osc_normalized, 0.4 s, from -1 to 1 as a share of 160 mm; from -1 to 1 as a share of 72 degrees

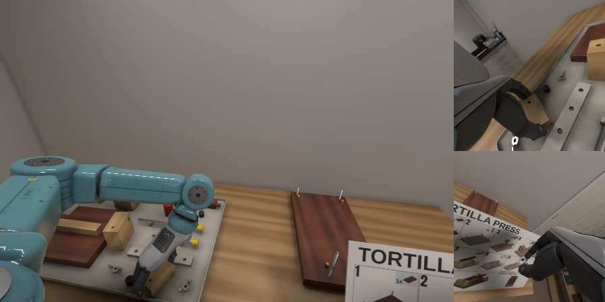R 419 -201 304, 0 0 -100, 100 0 0, 7, tips 15 31 124, 15 63 125, 7 44 74. L 279 375 35, -2 17 -99, 99 10 0, 65, tips 15 -8 125, 24 -88 126, 6 -88 125. Base. Head 40 28. Camera 144 58 515, 68 56 -47, 64 -77 0

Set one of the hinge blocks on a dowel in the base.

[0.000, 0.000, 0.000, 0.000, 0.000, 0.000, 0.85, 0.000, 0.000, 0.000, 0.000, 0.000, 0.000, 0.000, 0.000, 0.000, 0.000, 0.000, 0.061, 0.000, 0.000, 0.000, -0.04, -0.001, -0.010, -0.006, -0.002, 0.010, -0.007, 0.000, 0.007, -0.003, 0.000, 0.000, 0.000, 0.000, 0.000]
